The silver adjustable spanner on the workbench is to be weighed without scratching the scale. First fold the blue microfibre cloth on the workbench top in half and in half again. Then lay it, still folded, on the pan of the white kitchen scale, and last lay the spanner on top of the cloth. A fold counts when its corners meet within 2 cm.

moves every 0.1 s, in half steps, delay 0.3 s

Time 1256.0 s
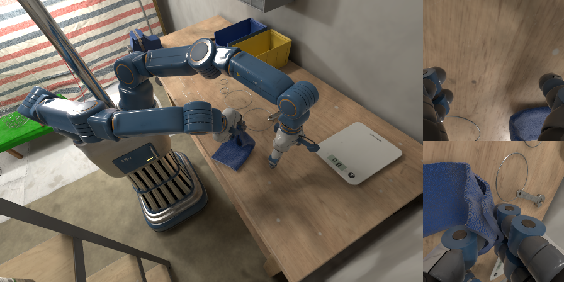C553 R502628358542578547552437558000t500491618i517509620m483509620e403591345 L539643341500600500430500429100t500562616i515439618m485440618e484587396

R499498502
hold
R500498500501502498500
hold
R498500499500500500500
R499500502
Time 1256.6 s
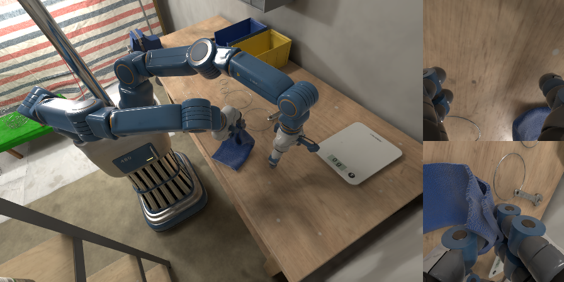C553 R502627358542578547552437558000t500491618i517509620m483509620e402590345 L539643341500600500430500429100t500562616i515439618m485440618e484587396

hold
hold
hold
R493502492503500499500
R486506484504500497500
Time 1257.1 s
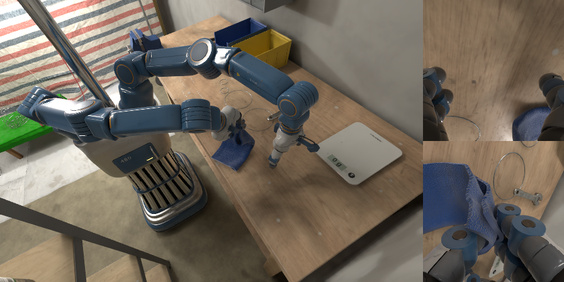C553 R502627358542578547552437558000t500491618i517509620m483509620e402590345 L539643341500600500430500429100t500562616i515439618m485440618e484587396

R482508482505500496500
R482508482505500496500
R484510483505500496500
R484512483505500496500
R484512483505500494500
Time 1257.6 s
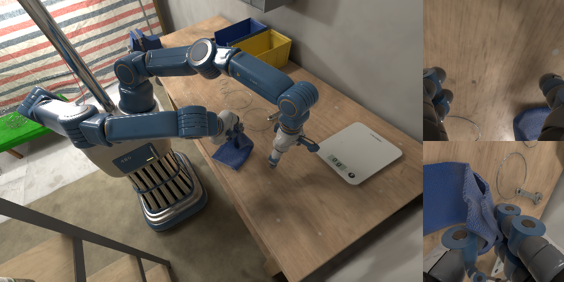C553 R499629355544575549551434556000t500491618i517509620m483509620e398591337 L539643341500600500430500429100t500562616i515439618m485440618e484587396

R486514484507498495500
R487516486507498495500
R488518489508500493500
R487518486508500493500
R487518486508500493500
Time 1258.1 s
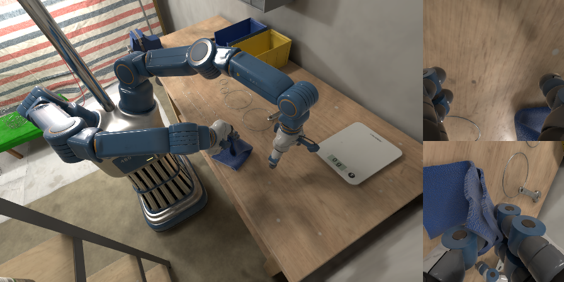C553 R495632350547571553547429552000t500491618i517509620m483509620e392594329 L539643341500600500430500429100t500562616i515439618m485440618e484587396

R490516488508500493500
R491514491505500494500
hold
R498502499501500498500
hold
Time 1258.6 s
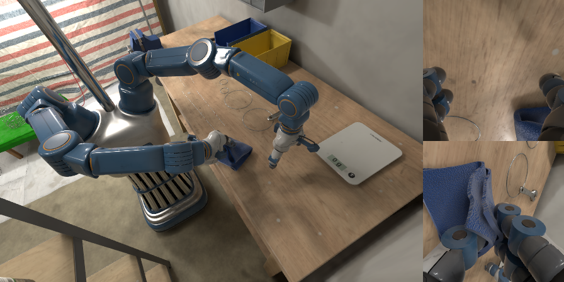C553 R492637346552563558542422547000t500491618i517509620m483509620e387600323 L539643341500600500430500429100t500562616i515439618m485440618e484587396

hold
hold
hold
R498508499
R498518499
R499522497
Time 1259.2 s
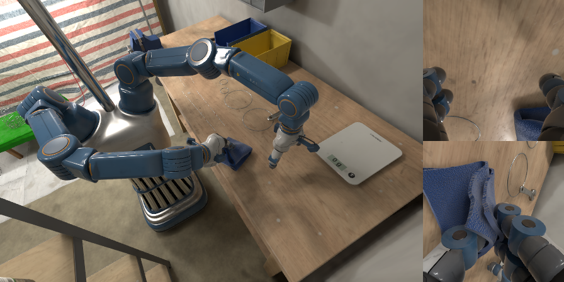C553 R492638346552562558541422546000t500491618i517509620m483509620e386600323 L539643341500600500430500429100t500562616i515439618m485440618e484587396

R501522498
R500520500500502500500
R499520502
R499518502
R500516500
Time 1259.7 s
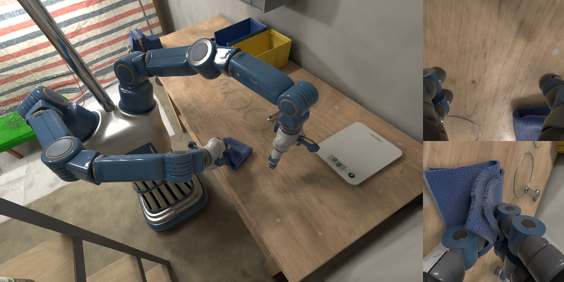C553 R492643346553562558542422546000t500491618i517509620m483509620e386604322 L539643341500600500430500429100t500562616i515439618m485440618e484587396

R500510500
hold
hold
R503498504499498502500
R503496506496498503500t500509493i498494497m502496498
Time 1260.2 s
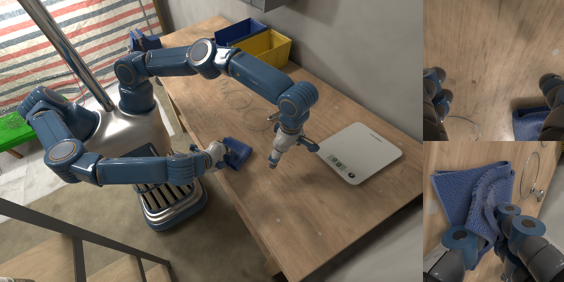C553 R492647346553562558542422546000t500491618i517509620m483509620e386606322 L539643341500600500430500429100t500562616i515439618m485440618e484587396

R505496507495500504500t500494498i498508499m502508499
R503496506495500504500t500482499i498517498m502517498
R503498504495500504500t500480499i497519498m502519497
R503498504t500482499i498519498m502519496
R503498506496500503500t500490499i499511499m501511499
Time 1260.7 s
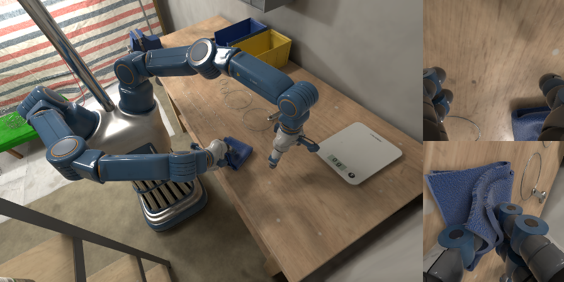C553 R493646347550565557544424548002t500487617i517512619m483512620e389604325 L539643341500600500430500429100t500562616i515439618m485440618e484587396

R503498506495500504500t500496499i500505499m500505500
R502498505495500504500t500499500i500501500
R503498504496500503500
R504496505496500503500
R504498505495500504500
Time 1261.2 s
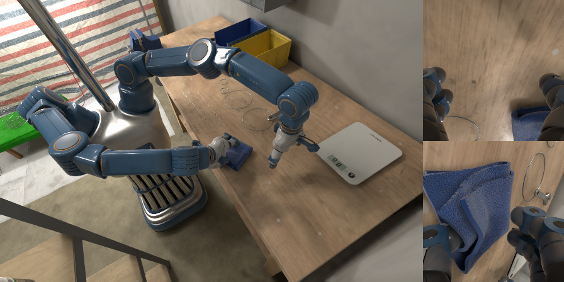C553 R494646348548569554546428551034t500471616i515528617m485528617e391602327 L539643341500600500430500429100t500562616i515439618m485440618e484587396

R503500504495500504500
R501500503496500503500
R501498503
hold
hold
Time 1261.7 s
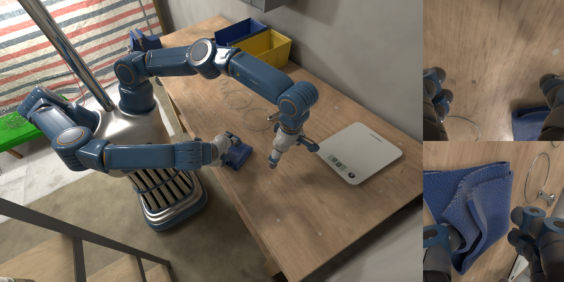C553 R495646349546572552548431554034t500471616i515527617m485528617e393600329 L539643341500600500430500429100t500562616i515439618m485440618e484587396

hold
R491500491
R484500483501500498500
R482500479504500497500
R481498481504500497500
R480500478
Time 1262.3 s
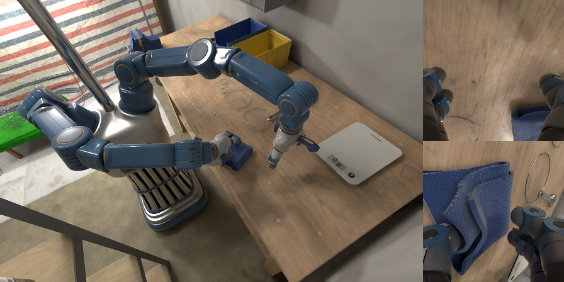C553 R494646348546572552548431554034t500471616i515527617m485528617e391600327 L539643341500600500430500429100t500562616i515439618m485440618e484587396

R478500477501502498500
R475500475
R472498472501502498500
R474498473
R477498479500502500500
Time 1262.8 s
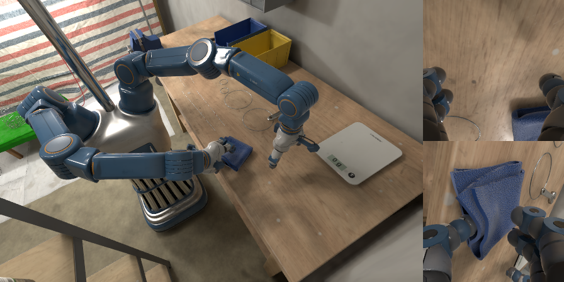C553 R488646341548570553547429552034t500471616i515527617m485528617e385600321 L539643341500600500430500429100t500562616i515439618m485440618e484587396

R486498488
hold
hold
hold
hold
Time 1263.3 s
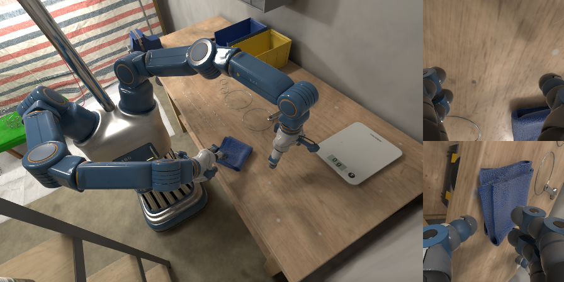C553 R483646336549570552548428551034t500471616i515527617m485528617e379600317 L539643341500600500430500429100t500562616i515439618m485440618e484587396

R496500498t500497500i500503500m500503500 L495496497500508500500t500497500i500502500m500502500
R494500495t500492500i500508500m500508500 L490494497500516500500t500491500i500508500m500508500
R490498488 L487490495500522500500t500488500i500511500m500511500
R487498486 L482488495500528500500t500488500i500511500m500511500
R485500485m500503500 L481486492500532500500t500488500i500511500m500511500
R486500484 L480486492500534500500t500488500i500511500m500511500
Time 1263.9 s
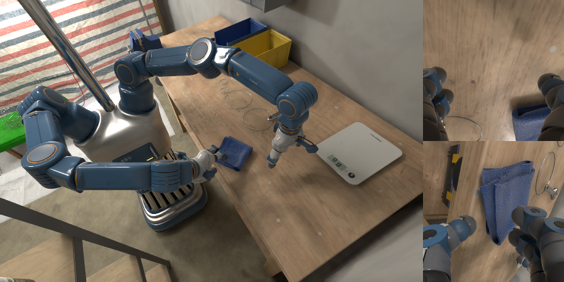C553 R482646335549570552548428551041t500467616i515531617m485531617e378600316 L538642341500600500424500435092t500558616i515443618m485443618e484586396

R488498485 L479486493500534500500t500488500i500512500m500511500
R488498485 L479488493500534500500t500495500i500511500m500510500
R486498484 L478488495499534502500t500495500i500505500m500505500
R486500484503502499500 L476490494501534503500t500499500
R490500485504502497500 L476492494500534504500t500495499i500503499m500503499
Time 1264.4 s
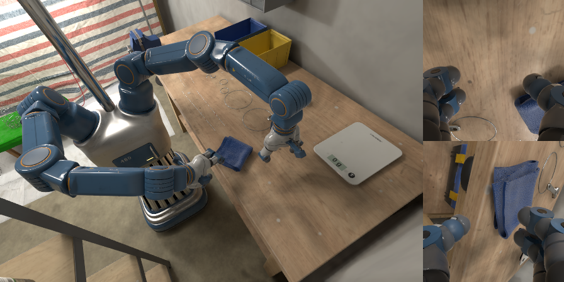C553 R478646331549570552548428551050t500463616i515535617m485535617e375600314 L533639339500600500408500461060t500541616i515458618m485458618e484582399

R490498485505502496500 L473494495502534505500t500498500m500503500
R491498486505502496500 L472498497502534505500t500496499i500504499m500504499
R492498485505504496500 L468500497501534507500t500500501i500501500m500501500
R494498486505504494500 L467502498502534510500t500501500
R496498486506504492500 L467504498503532511500t500501500
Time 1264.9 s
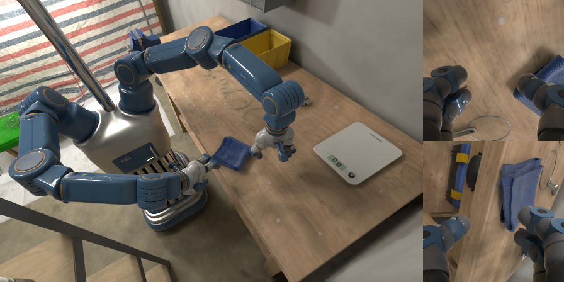C553 R475646326552567553547426548050t500463616i515535617m485535617e371601312 L526637337497600501400497493051t500537616i515464617m485464617e483580400

R496500486507506490500 L465508497505532512500
R496500486509506491500 L462510498504532514500
R496498486509506491500 L462510500502532513500
R498498487507506490500 L463510501502532513500
R498498487507506490500 L464510499505532512500
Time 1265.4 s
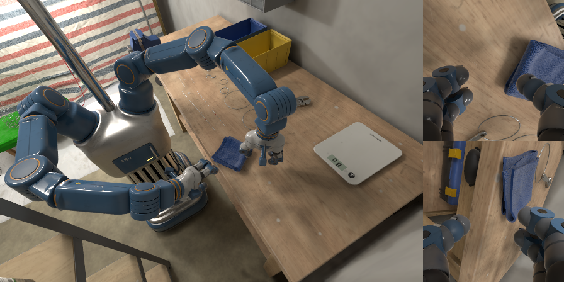C553 R474645322558560554544420541050t500463616i515535617m485536617e367606309 L517639336489599506404487524050t500537616i515464617m485464617e483582399

R498498487509506491500e482534495 L464508499505532512500
R496500486509506491500 L466508500503528511500
R497500489507506490500 L470508502503526511500
R497498492505504494500 L477506501503520508500
R495500488505502496500 L481504497502514505500
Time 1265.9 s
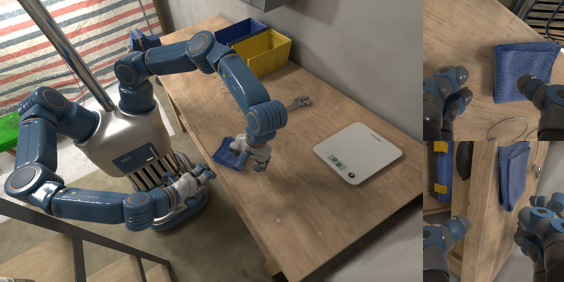C553 R473645318566550556539414532050t500463616i515535617m485536617e362613308 L507641336480597514417476551050t500537616i515464617m485464617e483584397

R495502488
hold
L497498494
hold
hold
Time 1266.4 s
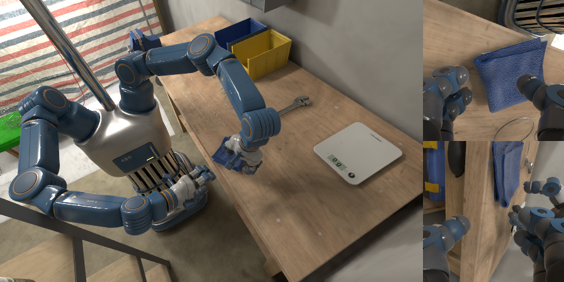C553 R474645318569546556535411529050t500463616i515535617m485536617e361615307 L503643337477596518426471561050t500537616i515464617m485464617e483585396

hold
L497500492
L497498489
hold
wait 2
L496516498
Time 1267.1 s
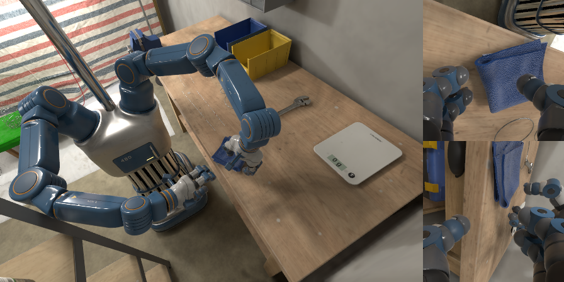C553 R473645318569546556535411529050t500463616i515535617m485536617e361615307 L503642336477596518426471561050t500537616i515464617m485464617e483585396

L496532500502502501500
L492530503
L488520505503500499500
L488510505
L487504502
L487500502
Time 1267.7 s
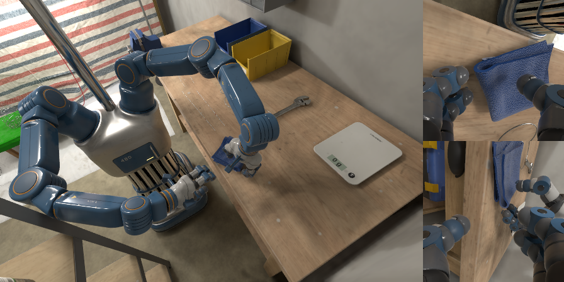C553 R473645318569546556535411529050t500463616i515535617m485536617e361615307 L502648337477595519427470561050t500537616i515464617m485464617e484587397

L487500502
L489500503
L490498502
L492498498
hold
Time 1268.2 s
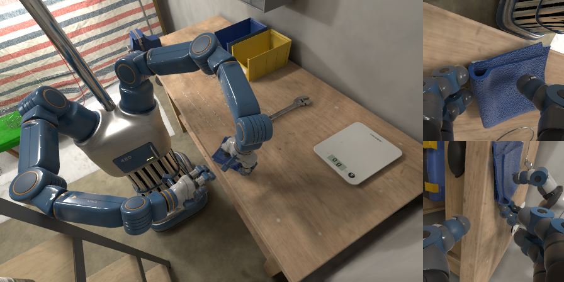C553 R473645318569546556535411529050t500463616i515535617m485536617e361615307 L499649339477595519427470561050t500537616i515464617m485464617e485585400

hold
R486504479 L503486490t500498500i500502500m500503500
R478502468502504501500 L508472489500500500500t500495500i500504500m500505500
R469498456501512503500 L505468494496500495500i500504500
R460488443499520502500 L493472501492500489500t500496500i500504500m500504500
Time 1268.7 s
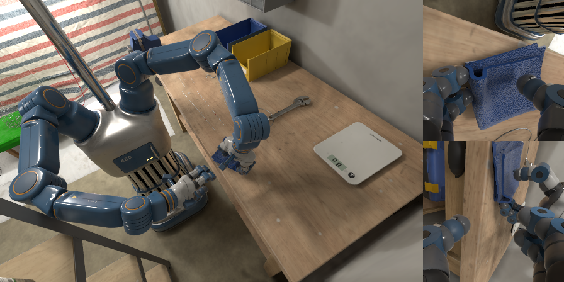C553 R473645318569546556535411529050t500463616i515535617m485536617e361615307 L498648340477595519427470561050t500537616i515464617m485464617e485585401

R490498493501500498500 L487506491504500500500t500499500i500501500m500501500
Lt500498500i500502500m500502500
R491500486501500498500 L490508488
hold
Lt500498500i500502500m500502500
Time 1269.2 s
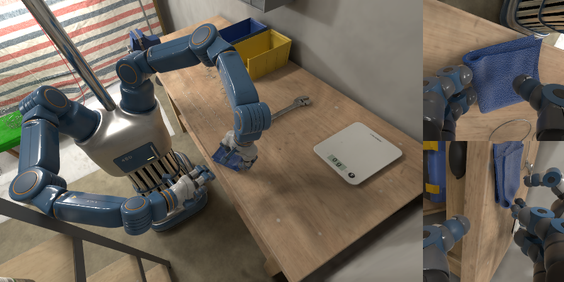C553 R473645318569546556536411529050t500463616i515535617m485536617e360615307 L500646340477596519427471561041t500532616i515468617m485469617e484584400

R497502496
R501502503
R503502506500500500500 Lt500498500i500502500m500502500
R505502503
R500500496 Lt500502500i500499500m500499500
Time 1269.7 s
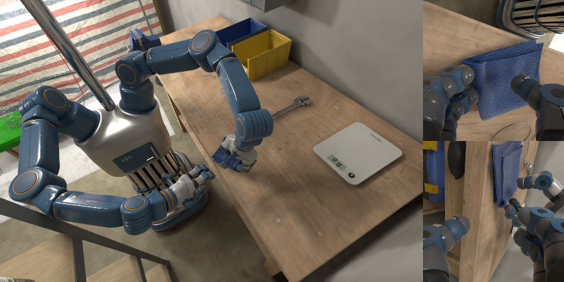C553 R473644320569545557535411529050t500463616i515535617m485536617e361615307 L499645339478596519426471561037t500530616i515470617m485471617e484584400

L500504500t500502500i500499500
L497506501
L497506501
L498504499
hold
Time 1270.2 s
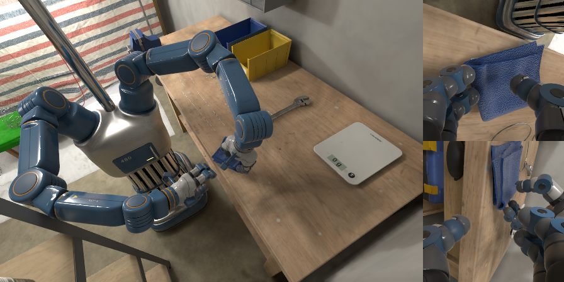C553 R474645320569546557535411529050t500463616i515535617m485536617e361615307 L499646339478595519426470561037t500530616i515471617m485471617e485584400

hold
hold
L497500501
hold
L498500499
L498500499
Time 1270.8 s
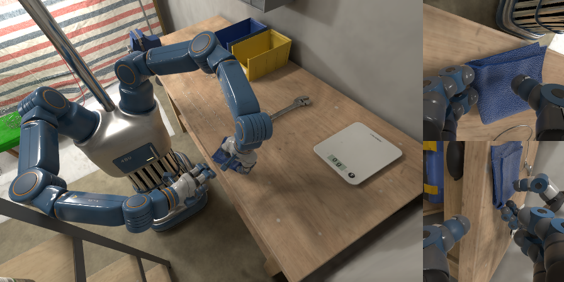C553 R474645320569546557535411529050t500463616i515535617m485536617e361615307 L499647339478595519427470561038t500531616i515470617m485471617e485585400

L498502499
hold
hold
hold
hold
L497500501
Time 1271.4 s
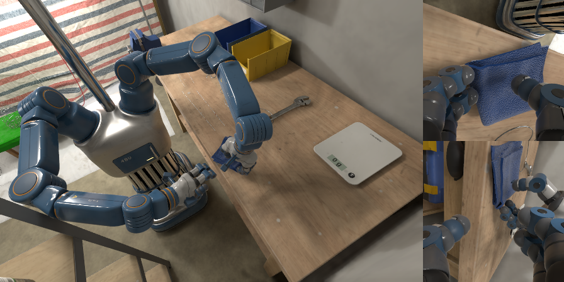C553 R474645320569546557535411529050t500463616i515535617m485536617e361615307 L499648339478595519426470561038t500531616i515470617m485471617e485585400

L497502501
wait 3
L498500499
hold
L498502499
hold
hold
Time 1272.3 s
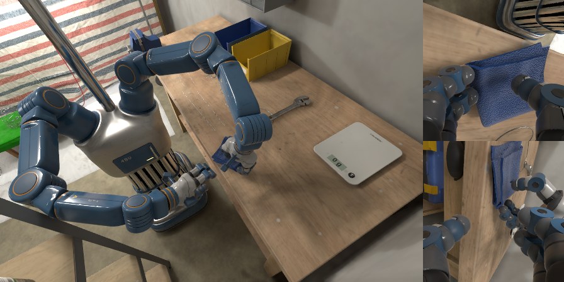C553 R474645320569546557535411529050t500463616i515535617m485536617e361615307 L499648339478595519426470561038t500531616i515470617m485471617e485585400

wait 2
L497500501
L497502501
hold
L498500499
hold
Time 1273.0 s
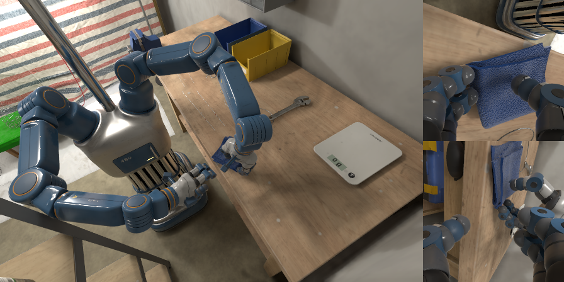C553 R474645320569546557535411529050t500463616i515535617m485536617e361615307 L499649339478596519426470561038t500531616i515470617m485471617e485586400

hold
L497484501
L497470501
L495466506496500495500
L492470516491500491500
L493480526486500484500
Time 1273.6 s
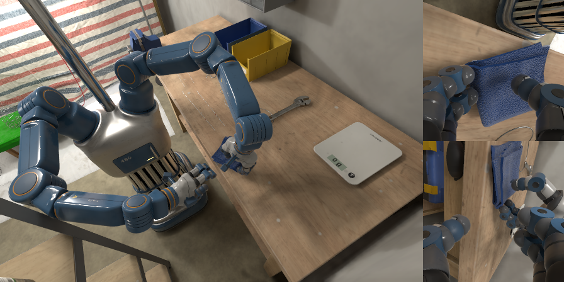C553 R474645320569546557535411529050t500463616i515535617m485536617e361615307 L499646339478596519426470561038t500531616i515471617m485471617e485584400

L492492532482500479500
L489496535482500479500
L489498533483500480500
L493508526486500484500
L493516517490500488500
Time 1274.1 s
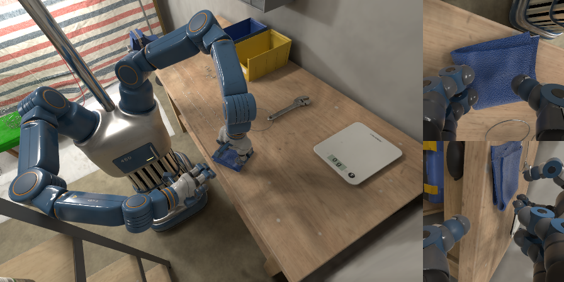C553 R474645320569546557535411529050t500463616i515535617m485536617e361615307 L497642346493600506423491564038t500531616i515471617m485471617e484573416

L495520509494500495500
L498518504
L497512501
L498504499
hold
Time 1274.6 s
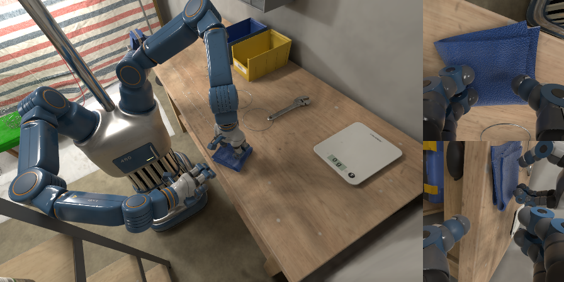C553 R474645320569546557535411529050t500463616i515535617m485536617e361615307 L496646351502600498423503564038t500531616i515471617m485471617e483569424

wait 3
L500498500
hold
hold
L500500500
hold
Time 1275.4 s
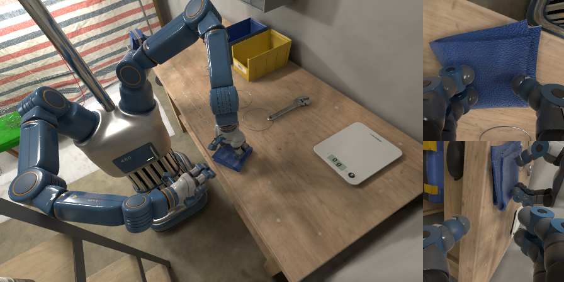C553 R474645320569546557535411529050t500463616i515535617m485536617e361615307 L496646351502600498423503564038t500531616i515471617m485471617e483569425

hold
R507498495500506500500
R515494492500512500500
R523490492500514500500
R527490492500516500500
R530490491500518500500
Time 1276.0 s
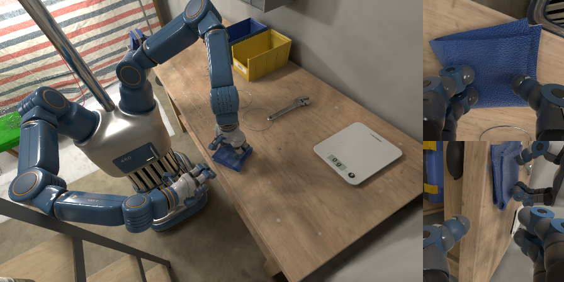C553 R475644319570546555536411528050t500463616i515535617m485536617e361614307 L496647351502600498423503564038t500531616i515471617m485471617e483569425

R530488491500518500500
R531486489501520498500
R532482490501522498500
R533478488500522500500
R534470486500522500500
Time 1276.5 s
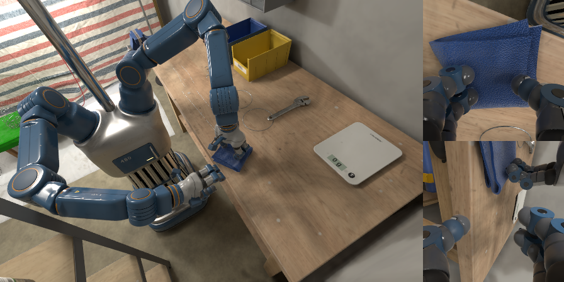C553 R482642316578545543540411522050t500463616i515535617m485536617e365610308 L496647351502600498423503564038t500531616i515471617m485471617e483569425

R532460487498522499500
R527448487499522497500
R522440489501520498500
R518436487501518498500
R518436487499518497500
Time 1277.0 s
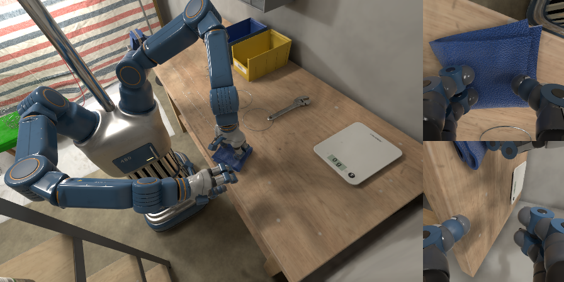C553 R491633313586545526543411513050t500463616i515535617m485536617e369599311 L496647351502600498423503564038t500531616i515471617m485471617e483569425

R518436487499518497500
R517434489499516497500
R517434489501516498500
R517436489501518498500
R518438487499518497500
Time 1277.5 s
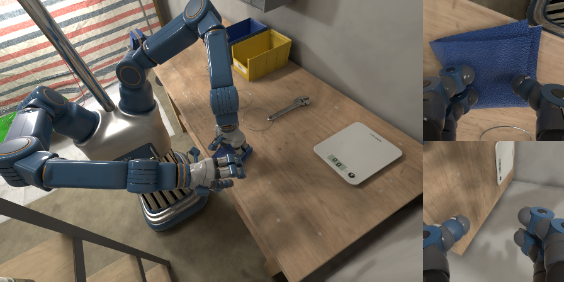C553 R497616309590543511542409505050t500463616i515535617m485536617e372584316 L496647351502600498423503564038t500531616i515471617m485471617e483569425

R515448490499514497500
R511460492501510498500
R505480496
R500492500
hold
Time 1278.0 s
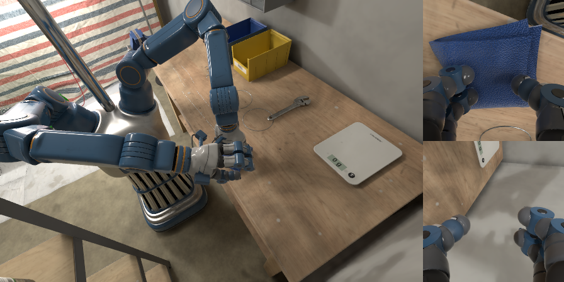C553 R501601306591541498541409499050t500463616i515535617m485536617e376573323 L496647351502600498423503564038t500531616i515471617m485471617e483569425

hold
hold
hold
R500502500
hold
R499500502
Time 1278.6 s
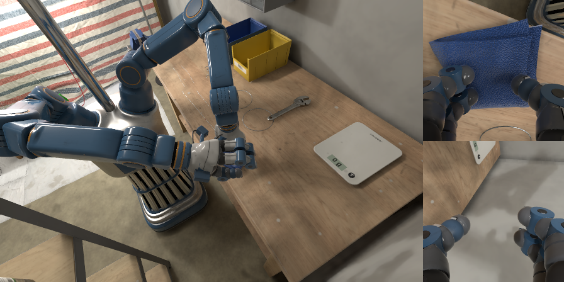C553 R502599306591541497541409498050t500463616i515535617m485536617e376572323 L496647351502600498423503564038t500531616i515471617m485471617e483569425

hold
hold
hold
L499504502
L499514502
L500520500
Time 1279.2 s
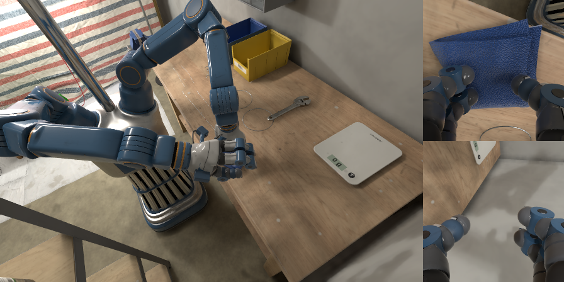C553 R502599306591541498541409498050t500463616i515535617m485536617e376572323 L496647351502600498423503564038t500531616i515471617m485471617e483569425

L498520499
L499514502
L499506502
hold
R500500500
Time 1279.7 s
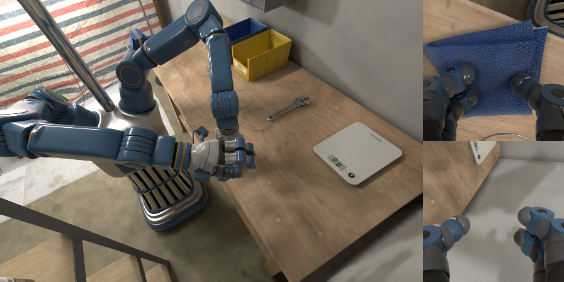C553 R502599306591541498541409498050t500463616i515535617m485536617e376572323 L496651351502600498423503564037t500531615i515471617m485471617e484571424

Lt500501501
Li500500501
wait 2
Lm499499500
L502502501500494500500
L504502500500486500500
L509502500500478500500
L511502501500472500500t500502500i500499500m499499501
L511502501500468500500
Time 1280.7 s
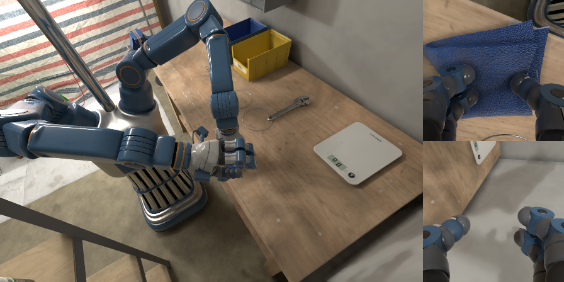C553 R502599306591541498541409498050t500463616i515535617m485536617e376572323 L496651351502600498421503562037t500531616i515471618m485471617e484571424

L512502502500466500500t500501500
L513502500500466500500i500498500
L512502499500468500500
L509502500500468500500
L508502502500466500500i500497500
